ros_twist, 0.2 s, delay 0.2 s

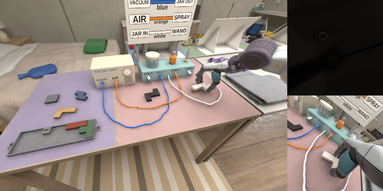R 637 -485 846, 3 0 -100, 99 10 3, 50, tips 21 22 153, 30 92 155, 6 92 155. L 760 560 932, 0 -2 -100, -9 100 -2, 66, tips 21 -15 153, 30 -101 155, 5 -102 155. Camera 257 -24 1233, 70 -21 -69, -29 -96 0

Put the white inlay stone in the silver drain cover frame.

right_twist: {linear: {x: -0.001, y: 0.005, z: 0.007}, angular: {x: 0.00, y: 0.00, z: 0.00}}
right_gripper: {position: 0.035}
right_thumb: {thumb_x: 0.000, thumb_y: 0.000, thumb_z: 0.000}
right_index: {index_x: 0.000, index_y: 0.000, index_z: 0.000}
right_middle: {middle_x: 0.000, middle_y: 0.000, middle_z: 0.000}
left_twist: {linear: {x: 0.000, y: 0.000, z: 0.000}, angular: {x: 0.00, y: 0.00, z: 0.00}}
left_gripper: {position: 0.066}
left_thumb: {thumb_x: 0.000, thumb_y: 0.000, thumb_z: 0.000}
left_index: {index_x: 0.000, index_y: 0.000, index_z: 0.000}
left_middle: {middle_x: 0.000, middle_y: 0.000, middle_z: 0.000}
